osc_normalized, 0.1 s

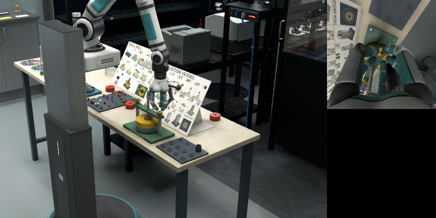R 230 -343 1021, 0 1 -100, -86 52 0, 25, tips 0 -22 146, 18 -10 146, 12 16 145, -8 19 145, -21 -6 146. Base. Camera -990 -1888 1855, 58 72 -40, 78 -62 1

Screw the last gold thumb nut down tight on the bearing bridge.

[0.042, 0.003, 0.138, -0.002, -0.001, 0.020, 0.48, 0.000, -0.029, 0.005, 0.031, -0.005, 0.001, 0.019, 0.027, 0.003, -0.024, 0.020, 0.004, -0.025, -0.005, 0.005, 0.000, 0.000, 0.000]
